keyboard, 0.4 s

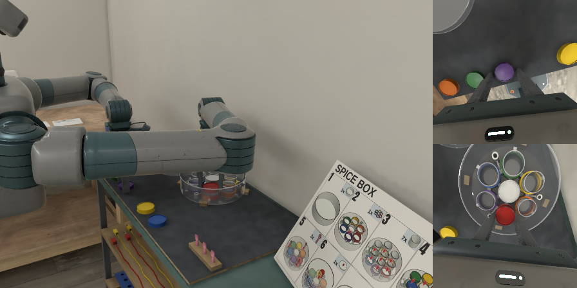R -6 590 1172, 0 100 0, 99 0 -11, 54. L -303 622 1239, 0 100 0, 40 0 -92, 68. Base. Camera 646, 1 35 94, 100 -2 0

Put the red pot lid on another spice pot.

R> z15 L> x26
